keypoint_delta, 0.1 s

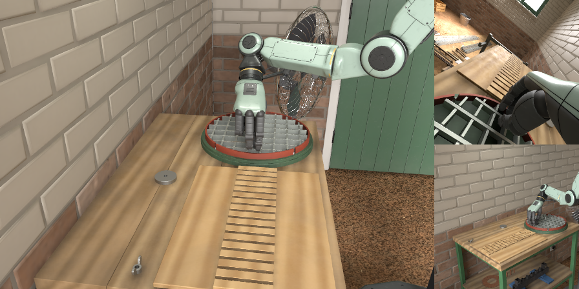R 97 466 956, -1 100 -8, -15 -8 -99, 7, tips 19 43 148, 30 69 150, 8 70 150, -13 48 79. Base. Camera 514, 0 44 90, 100 1 0

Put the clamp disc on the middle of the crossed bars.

R499491497501499508499499499t500500500i500501500m500501500r500500500 B500500500
